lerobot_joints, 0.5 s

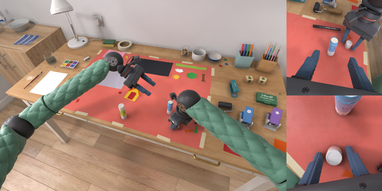R joints 74 38 -77 103 77 -86 4, 788 -83 769, 8 15 -99, 87 -50 0, 46. L joints 64 37 -54 92 107 -70 -47, 858 70 901, 0 -82 -58, -100 1 0, 56. Torso joints 505. Camera 357 -120 1458, 60 28 -75, 35 -93 -7
{"right_j1.pos": 74.3, "right_j2.pos": 37.5, "right_j3.pos": -77.2, "right_j4.pos": 103.1, "right_j5.pos": 77.5, "right_j6.pos": -85.6, "right_j7.pos": 3.6, "right_grip.pos": 42, "left_j1.pos": 64.0, "left_j2.pos": 37.3, "left_j3.pos": -53.5, "left_j4.pos": 91.7, "left_j5.pos": 107.5, "left_j6.pos": -69.7, "left_j7.pos": -46.9, "left_grip.pos": 51, "t1.pos": 505.2}

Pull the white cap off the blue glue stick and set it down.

{"right_j1.pos": 75.3, "right_j2.pos": 37.6, "right_j3.pos": -76.3, "right_j4.pos": 103.5, "right_j5.pos": 78.7, "right_j6.pos": -86.9, "right_j7.pos": 3.7, "right_grip.pos": 42, "left_j1.pos": 64.0, "left_j2.pos": 37.2, "left_j3.pos": -53.5, "left_j4.pos": 91.7, "left_j5.pos": 107.4, "left_j6.pos": -69.7, "left_j7.pos": -46.8, "left_grip.pos": 51, "t1.pos": 505.3}
